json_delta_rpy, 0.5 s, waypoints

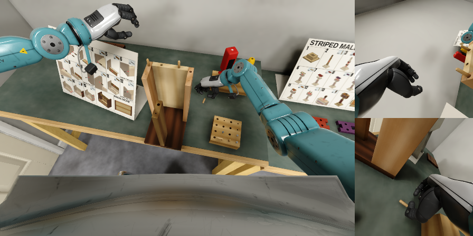R 546 -132 837, -1 5 -100, 43 90 4, 9, tips 17 30 106, 18 65 107, 6 44 74. L 575 144 1149, 64 -41 -65, -33 62 -71, 21, tips 15 -29 124, 21 -65 126, 4 -65 126. Base. Head 0 62. Camera 102 0 1444, 47 0 -88, 0 -100 0

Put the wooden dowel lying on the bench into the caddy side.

{"right": {"position": {"x": -1.0, "y": -1.8, "z": -46.9}, "rotation": {"roll": 0.0, "pitch": 0.0, "yaw": 1.0}, "thumb": {"thumb_x": 0.2, "thumb_y": -0.1, "thumb_z": 0.0}, "index": {"index_x": 0.0, "index_y": -1.1, "index_z": 0.3}, "middle": {"middle_x": 0.0, "middle_y": -0.1, "middle_z": -0.2}}, "left": {"position": {"x": 0.2, "y": 0.1, "z": -0.2}, "rotation": {"roll": 0.0, "pitch": -0.1, "yaw": 0.0}, "thumb": {"thumb_x": -0.2, "thumb_y": 0.2, "thumb_z": 0.0}, "index": {"index_x": 0.0, "index_y": -0.1, "index_z": 0.3}, "middle": {"middle_x": 0.0, "middle_y": 0.1, "middle_z": 0.0}}, "base": {"forward": 0.1, "left": -0.1, "turn_left": 0.0}}
